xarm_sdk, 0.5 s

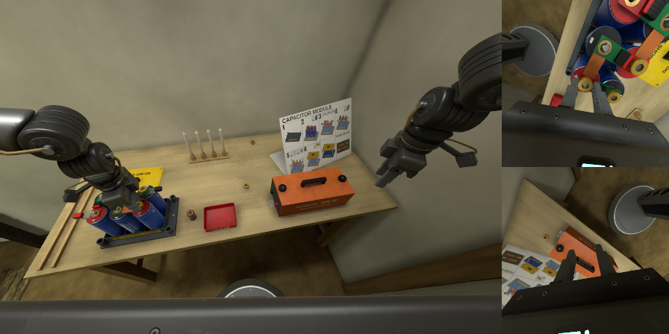R 406 -369 299, 0 0 -100, -87 49 0, 37. L 390 365 188, 0 1 -100, 92 38 1, 27. Base. Camera 128 -1 674, 65 -1 -76, -1 -100 0
right.set_servo_cartesian([405.6, -369.3, 298.9, -180.0, -0.1, -119.5])
right.set_gripper_position(282)
left.set_servo_cartesian([389.9, 364.8, 187.6, 179.7, -0.2, 112.4])
left.set_gripper_position(205)
base.move(0.0, 0.0, 0.0)

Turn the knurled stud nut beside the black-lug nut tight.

right.set_servo_cartesian([405.3, -369.3, 299.0, -180.0, -0.1, -119.5])
left.set_servo_cartesian([390.0, 364.8, 187.4, 179.6, -0.2, 112.8])
left.set_gripper_position(320)
